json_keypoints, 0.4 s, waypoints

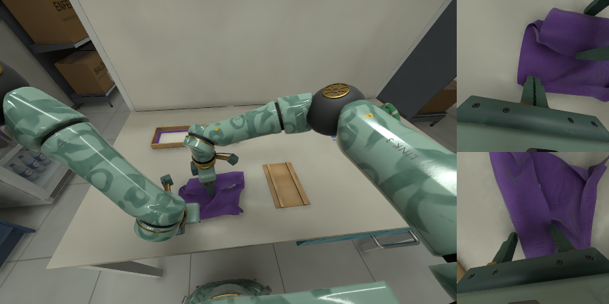R 456 33 824, -1 0 -100, -99 -11 1, 66. L 348 108 820, 31 1 -95, 1 -100 0, 2. Base. Head -6 49. Camera 169 -8 1309, 66 -6 -75, -10 -100 0
{"right": {"points": [457.1, 33.7, 944.3, 499.1, 38.0, 824.0, 413.5, 28.9, 824.6]}, "left": {"points": [310.9, 107.6, 933.6, 348.2, 97.3, 819.5, 348.1, 119.3, 819.6]}, "base": [0.0, 0.0, 0.000], "head": [-0.097, 0.850]}

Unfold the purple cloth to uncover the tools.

{"right": {"points": [457.7, 33.4, 938.5, 499.9, 37.6, 818.3, 414.3, 28.6, 818.7]}, "left": {"points": [311.0, 107.7, 933.2, 348.3, 97.6, 819.1, 348.2, 119.0, 819.2]}, "base": [0.0, 0.1, 0.000]}
